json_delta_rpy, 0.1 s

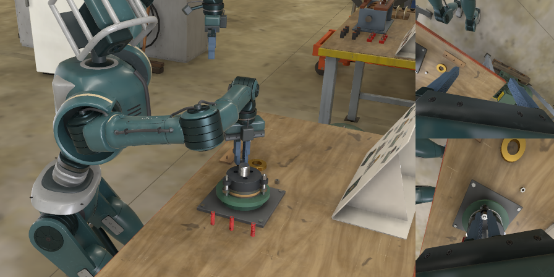R 424 -67 103, 0 0 -100, 95 32 0, 12. L 325 328 295, 0 0 -100, 0 100 0, 110. Base. Camera 372 -1418 822, -3 90 -44, 100 4 2

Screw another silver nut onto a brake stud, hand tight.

{"right": {"position": {"x": -0.3, "y": -0.1, "z": -0.1}, "rotation": {"roll": 0.0, "pitch": 0.0, "yaw": -12.9}, "grip": 0.00}}
